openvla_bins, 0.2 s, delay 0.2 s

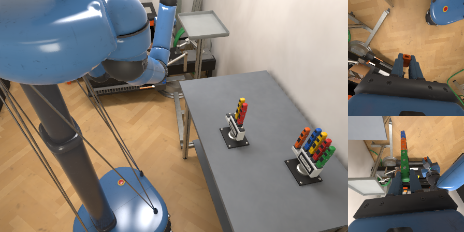R -58 -405 1256, -15 37 92, -91 30 -27, 22. L -240 -315 1493, -2 68 73, -79 44 -43, 19. Base. Camera 1770, 1 -70 -72

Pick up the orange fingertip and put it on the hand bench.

128 128 128 128 128 128 0 128 128 128 128 128 128 0 135 126 124
